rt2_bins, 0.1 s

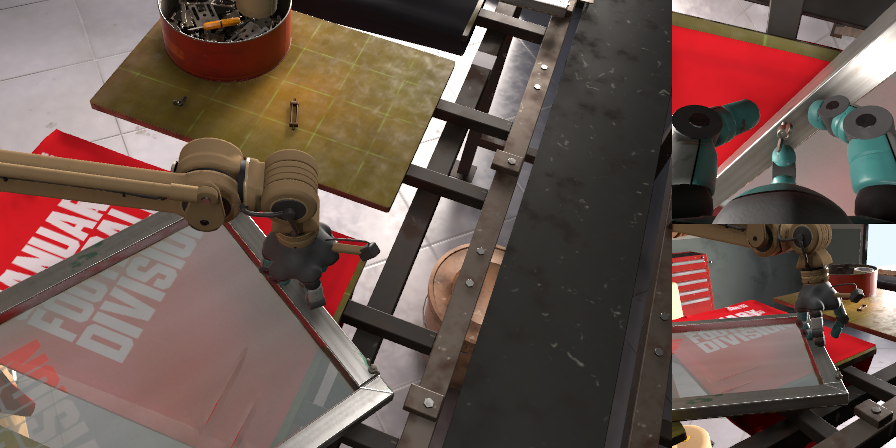R 779 -323 52, 10 -5 -99, -89 -45 -7, 45, tips 0 -33 120, 28 16 119, -29 17 120. Camera 542 -850 1001, 27 52 -81, 92 -39 6

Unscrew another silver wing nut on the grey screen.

0 127 128 128 128 128 129 183 128 130 128 126 126 128 130 126 128
